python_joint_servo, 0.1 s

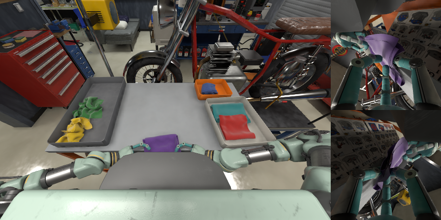R joints 55 55 -120 131 129 26 -101, 283 -61 893, 29 83 -47, 16 44 88, 3, tips 0 -12 144, 5 5 141, -7 6 141. L joints 6 60 -59 131 48 -20 -7, 278 89 894, 31 -83 -47, -17 44 -88, 20, tips 0 19 145, 15 -9 145, -15 -9 145. Torso joints 460. Base. Head 0 52. Camera 99 0 1489, 61 0 -79, 0 -100 0
right.servo_j([0.958, 0.963, -2.099, 2.284, 2.259, 0.456, -1.761])
right.gripper.move(0.003)
right.move_thumb(0.000, -0.012, 0.144)
right.move_index(0.005, 0.005, 0.141)
right.move_middle(-0.007, 0.006, 0.141)
left.servo_j([0.101, 1.051, -1.032, 2.293, 0.846, -0.351, -0.120])
left.gripper.move(0.020)
left.move_thumb(0.000, 0.019, 0.145)
left.move_index(0.015, -0.009, 0.145)
left.move_middle(-0.015, -0.009, 0.145)
torso.move(0.460)
base.move(0.000, 0.000, 0.000)
head.move(0.000, 0.907)

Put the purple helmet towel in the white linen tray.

right.servo_j([0.943, 0.977, -2.090, 2.279, 2.242, 0.440, -1.748])
right.gripper.move(0.000)
right.move_thumb(0.000, -0.001, 0.139)
right.move_index(-0.003, -0.002, 0.136)
right.move_middle(0.002, -0.001, 0.136)
left.servo_j([0.103, 1.059, -1.044, 2.282, 0.848, -0.327, -0.139])
left.gripper.move(0.017)
left.move_thumb(0.000, 0.017, 0.147)
left.move_index(0.014, -0.008, 0.146)
left.move_middle(-0.014, -0.009, 0.147)
head.move(-0.001, 0.907)
